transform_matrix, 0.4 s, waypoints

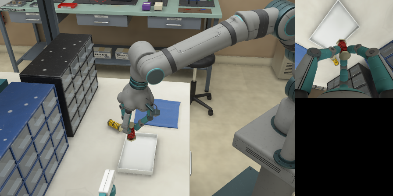R 337 586 156, 12 12 -98, 49 86 17, 21, tips 0 -20 178, 18 10 178, -18 10 178. Camera -307 1006 818, 65 -50 -57, -61 -79 -1
matrix: -0.863 0.490 0.124 0.337 0.503 0.855 0.124 0.586 -0.046 0.169 -0.985 0.156; gripper: 0.021; thumb: 0.000 -0.020 0.178; index: 0.018 0.010 0.178; middle: -0.018 0.010 0.178

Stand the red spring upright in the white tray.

matrix: -0.863 0.494 0.102 0.296 0.503 0.858 0.103 0.585 -0.037 0.140 -0.989 0.111; gripper: 0.007; thumb: 0.000 -0.006 0.171; index: 0.000 -0.001 0.167; middle: 0.000 0.001 0.168
